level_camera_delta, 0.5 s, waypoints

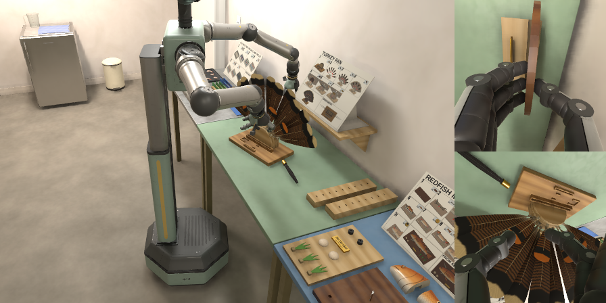R 183 846 1507, 24 81 53, -92 2 40, 36, tips 0 -28 145, 23 99 132, 0 26 147, -23 102 129. L 418 972 2103, 6 100 2, 93 -7 36, 3, tips 0 11 144, 23 -10 146, 0 -10 146, -23 -10 147. Base. Camera 1120, 1 54 84, 100 -1 0

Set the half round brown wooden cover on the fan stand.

R500500500500500500499t500501500i500503497m500500500r500499501 L453315484505499486497t500481491i500511495m500510496r500512495 B500500500
